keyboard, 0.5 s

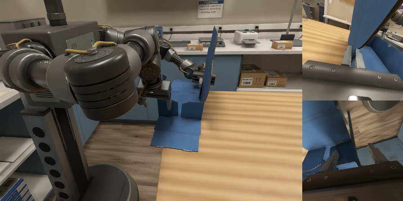R 11 353 632, 11 91 41, -96 -1 28, 81. L 227 353 810, -29 -1 -96, -95 -7 29, 8. Base. Camera 413, -2 46 89, 100 4 0

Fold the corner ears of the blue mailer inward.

R> d16 f3 w44 x53 L> x2
